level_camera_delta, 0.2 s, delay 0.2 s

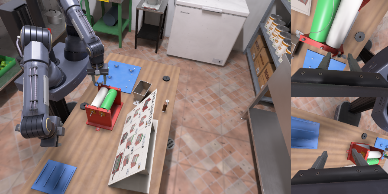R -306 728 427, -3 91 42, -7 -42 90, 72. L -202 773 809, 0 100 1, -99 0 -11, 49. Base. Camera 933, 6 73 68, 100 -8 0

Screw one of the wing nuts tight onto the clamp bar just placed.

R500500500 L500500500499500500479
